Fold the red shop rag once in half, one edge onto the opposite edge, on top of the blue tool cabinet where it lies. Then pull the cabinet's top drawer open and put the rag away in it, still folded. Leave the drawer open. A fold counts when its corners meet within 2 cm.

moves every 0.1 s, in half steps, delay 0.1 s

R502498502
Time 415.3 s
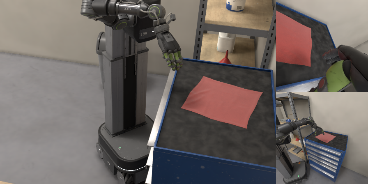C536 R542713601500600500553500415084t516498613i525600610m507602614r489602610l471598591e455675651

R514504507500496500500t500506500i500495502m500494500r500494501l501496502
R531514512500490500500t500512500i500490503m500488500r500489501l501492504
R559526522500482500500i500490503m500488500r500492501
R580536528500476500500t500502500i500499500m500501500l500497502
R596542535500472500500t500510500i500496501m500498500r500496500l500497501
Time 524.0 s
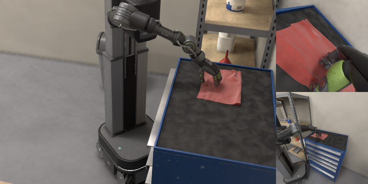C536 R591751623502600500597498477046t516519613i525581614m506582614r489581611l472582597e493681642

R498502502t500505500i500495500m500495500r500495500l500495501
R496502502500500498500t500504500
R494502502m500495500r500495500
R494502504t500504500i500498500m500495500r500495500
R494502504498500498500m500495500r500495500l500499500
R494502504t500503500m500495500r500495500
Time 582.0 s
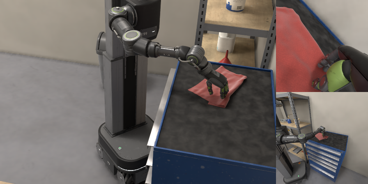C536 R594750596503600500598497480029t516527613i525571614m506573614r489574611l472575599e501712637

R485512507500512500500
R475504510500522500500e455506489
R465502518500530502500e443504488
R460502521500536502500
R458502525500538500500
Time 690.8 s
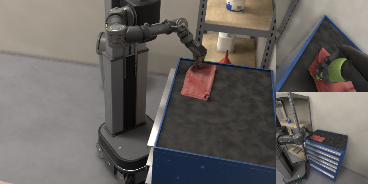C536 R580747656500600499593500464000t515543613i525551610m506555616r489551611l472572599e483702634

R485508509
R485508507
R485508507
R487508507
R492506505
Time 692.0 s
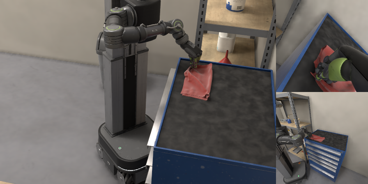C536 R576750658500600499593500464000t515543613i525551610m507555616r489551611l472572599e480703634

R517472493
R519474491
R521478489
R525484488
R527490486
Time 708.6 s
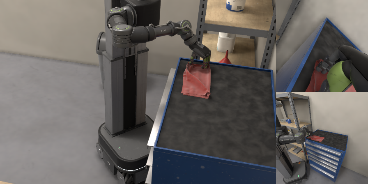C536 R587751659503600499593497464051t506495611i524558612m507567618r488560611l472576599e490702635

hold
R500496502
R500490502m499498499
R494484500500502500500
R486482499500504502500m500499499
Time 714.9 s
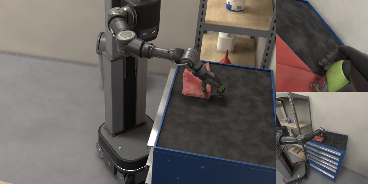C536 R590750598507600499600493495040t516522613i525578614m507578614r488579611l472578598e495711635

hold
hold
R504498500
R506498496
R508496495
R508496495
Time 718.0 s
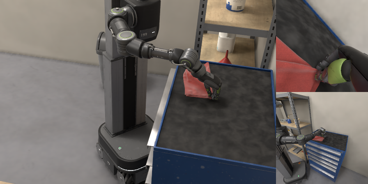C536 R589750595506600499599494487000t517542614i525559612m507554615r489556612l472567599e494711635

Rt500506498i500498499
Ri500495499l500497500
Rt499505499
Rt499500500i500499500l500497500
Rt499496500i500504501m499510500r500510501
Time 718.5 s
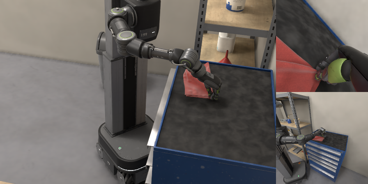C536 R589750595506600499599494487000t517543614i525557612m507553615r489551611l472565599e494711635

Rt500489499i499511502m499515499r500518502l500504500
Rt500482498i499516502m498525499r500521500l500511500
Rt500485500m500515500r500515500
Rt500491501i500508501m500507500
Rr500504500
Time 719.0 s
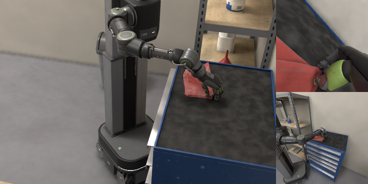C536 R589750595506600499599494487028t516528613i524569614m506574614r489571612l472573599e494711635

Rt500501500
Rt500501500
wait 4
R500496502
R500492502
R500486502
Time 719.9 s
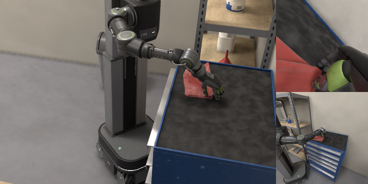C536 R589750595506600499599494487030t516527614i525573614m506573614r489573612l472574599e494711635

R502484504
R502482504
R502476504
R496464502
R490450503
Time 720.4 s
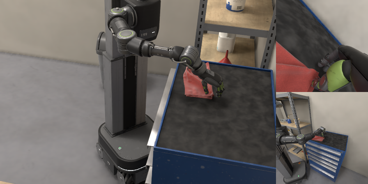C536 R589746595506600499599494487030t516527614i525573614m506573614r489573612l472574599e495709635

R472448502
R440460504500504498500e437494490
R412478502500506498500
R394488503500506498500
R390492502500506498500
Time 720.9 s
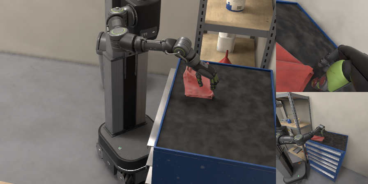C536 R576737595507600499598492484030t516527614i525573614m506573614r489573612l472574599e478707634

R389492504500506500500
R391492505500508500500
R395492505500506500500e414510526
R408494504502506500500
R430496503
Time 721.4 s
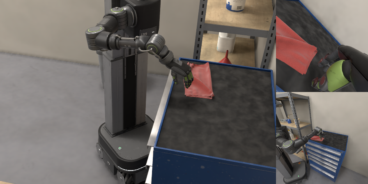C536 R550735595509600497597491479030t516527614i525573614m506573614r489573612l472574599e455708639

R456496503502502500500
R480496503
hold
hold
R502500502
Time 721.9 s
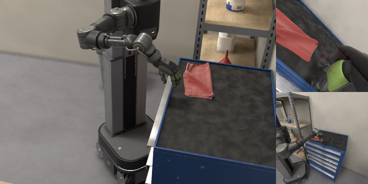C536 R542735595509600498597491477030t516527614i525573614m506573614r489573612l472574599e451708641

hold
hold
R490502505498500494500t500496500i500503500m500504500r500504500l500504499
R477504510495500484500t500492500i500508500m500508500r500508500l500508498
R459508517494500474500
R450510523492500467500l500504499
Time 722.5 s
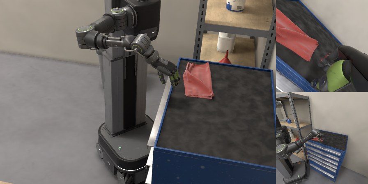C536 R539735596515599496596484477039t516523614i525578614m506578614r489578612l472579598e444710646

R444514524491500461500l501500500
R444516524491500461500
R446520520491500461500
R453524519493498461500
R461532515493500459500l500501500
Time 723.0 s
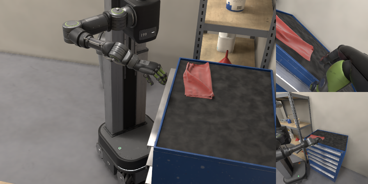C536 R527739601545588489586453480046t516519614i525581614m506581614r488581612l473580598e428711663

R467538512493500459500
R475544508491500459500
R481548507491498459500
R488552505491500461500
R492554503491500461500
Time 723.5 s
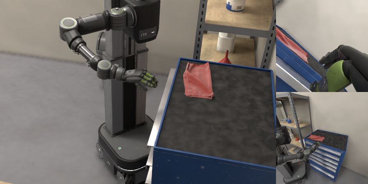C536 R520749603572567484565426484046t516519614i525581614m506581614r488581612l472582598e425714668

R496556502489500461500
R502554500489500459500
R512556495491502461500
R525554492491502463500
R537544491492502469500
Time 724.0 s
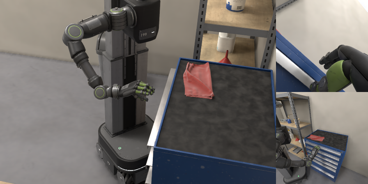C536 R520761603590539479537408491046t516519614i525581614m506581614r488581612l472582598e437716652

R543530493494502477500
R547514493
R549506493
R549500491
R543498493
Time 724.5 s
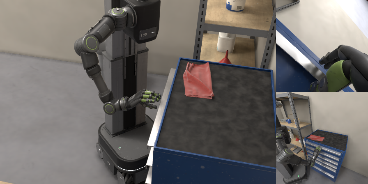C536 R531767600594525477525403494046t516519614i525581614m506581614r488581612l472582598e450721642

R528498496
hold
hold
hold
hold
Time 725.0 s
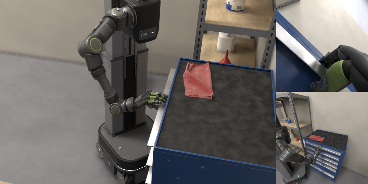C536 R535767599594526477525403494046t516519614i525581614m506581614r488581612l472582598e452721641

Rt500504500i500497500m500497500r500498500l500498501
Rt500507500i500495500m500495500r500495500l500496501
hold
Rt500506500m500495500r500495500l500497501
Rt500505499m500495500r500495500l500496501
Rt500505499m500495500r500494500l500496501
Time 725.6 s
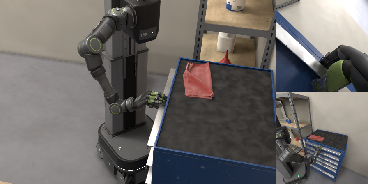C536 R535767599594526477525403494034t516526614i525577614m506576614r489576612l472577598e452721641

Rt500505500i500504500m500495500r500494500l500496501
Rm500495500r500494500l500496501
Rt500503500m501500500r500498500l500495500
Rt500505500i500502500m500501500l500495500
Rt500505500i500502500l500497500
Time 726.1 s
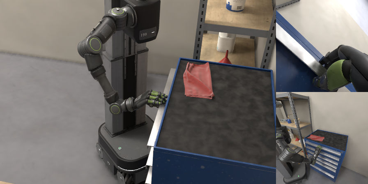C536 R535766599594526477525403494028t516532613i525580614m507572615r489570612l472570599e452721642

Rl500500501
Rt500506498i500497500m500496499r500500499l500504500
Rt502519492i500490500m500492498
Rt504530484i499484499m500489497r500499499
Rt505531483i499485499m500488497r500494499
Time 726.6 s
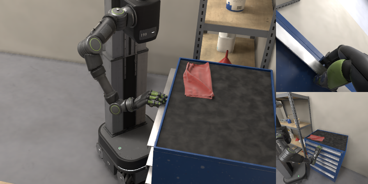C536 R535767599594526477525403494022t516537613i525576614m506573615r489572611l472571599e452721641

Rt505530484i499488499m500486496l499500500
hold
Rm499486496
Rr500494499l500501500
hold
hold
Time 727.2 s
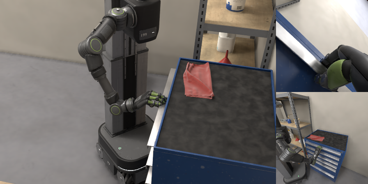C536 R536767599594525477524403495019t516537613i524572614m506572614r489571611l472570599e453721641

hold
hold
R498496502
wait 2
R477496506
R453496513
R420496521
R398496525
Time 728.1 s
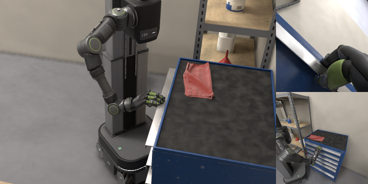C536 R530767601594525477525403495019t516537613i524572614m506572615r489571611l472570599e449720643

R388496528
R392496527
R398496525
R402498525
R398498527
